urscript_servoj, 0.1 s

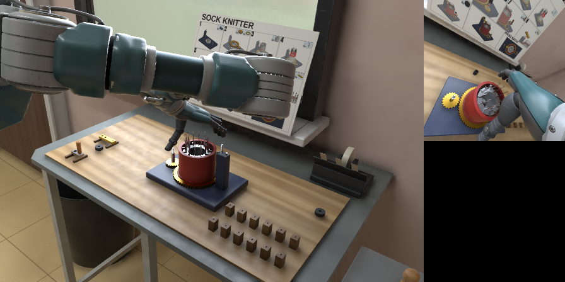R joints 74 53 -101 123 -151 87 -71, 485 -179 141, 5 -3 -100, 88 -48 6, 96, tips 16 -30 112, 21 123 113, 4 124 114, -13 124 111, -29 119 90. Torso joints 811. Base. Camera -298 -619 636, 79 39 -48, 46 -89 4
servoj([1.2870, 0.9257, -1.7625, 2.1525, -2.6409, 1.5234, -1.2476])
rq_move(0)
set_thumb([0.016, -0.030, 0.112])
set_index([0.021, 0.123, 0.113])
set_middle([0.004, 0.124, 0.114])
set_ring([-0.013, 0.124, 0.111])
set_little([-0.029, 0.119, 0.090])
set_torso([0.811])
set_base([0.000, 0.000, 0.0000])

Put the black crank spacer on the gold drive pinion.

servoj([1.3555, 0.9233, -1.7016, 2.1602, -2.5234, 1.5887, -1.2749])
set_thumb([0.015, -0.030, 0.112])
set_index([0.021, 0.123, 0.112])
set_little([-0.029, 0.120, 0.090])
set_base([0.000, 0.000, 0.0001])
